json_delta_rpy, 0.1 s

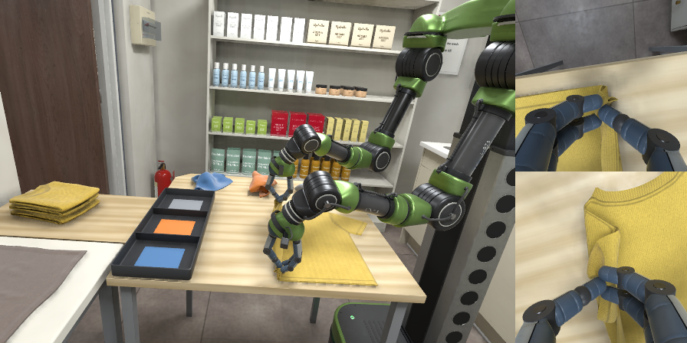R 574 -20 83, 0 0 -100, -98 18 0, 0, tips 0 -3 141, 12 6 144, -12 6 144. L 590 301 37, 0 -1 -100, 97 -25 0, 0, tips 0 6 143, 12 -7 144, -12 -6 144. Base. Camera 706 966 534, -5 -94 -34, -100 2 8

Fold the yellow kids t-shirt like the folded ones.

{"right": {"position": {"x": -7.2, "y": 0.4, "z": -4.7}}, "left": {"position": {"x": -1.2, "y": 0.6, "z": -1.4}}}
